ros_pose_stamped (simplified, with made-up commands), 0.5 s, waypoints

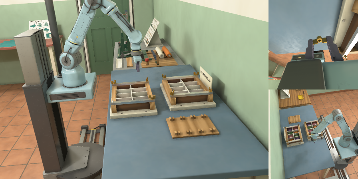R 483 -58 112, 0 0 -100, 6 -100 0, 33. Base. Camera 404 -1569 603, 3 92 -39, 100 -6 -7
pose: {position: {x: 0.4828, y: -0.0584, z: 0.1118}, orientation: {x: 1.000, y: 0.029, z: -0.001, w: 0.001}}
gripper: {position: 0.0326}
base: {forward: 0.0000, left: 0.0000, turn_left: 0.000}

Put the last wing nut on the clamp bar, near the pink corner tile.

pose: {position: {x: 0.4085, y: -0.2415, z: 0.1125}, orientation: {x: 1.000, y: 0.029, z: -0.001, w: 0.002}}
gripper: {position: 0.0011}
base: {forward: 0.0000, left: -0.0002, turn_left: 0.000}
